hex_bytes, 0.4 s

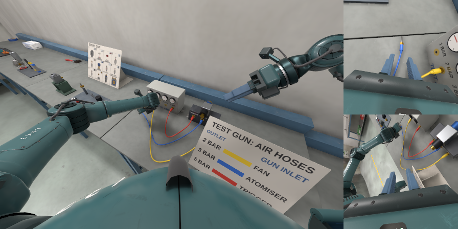R 192 239 299, -71 69 14, 65 57 50, 29. L -183 508 520, -44 76 49, 76 1 66, 35. Base. Head 3 47. Camera 572, 0 73 68, 100 0 0

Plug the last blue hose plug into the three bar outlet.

800800800800800800BD18228008407F980B7FAAEB800800800800800
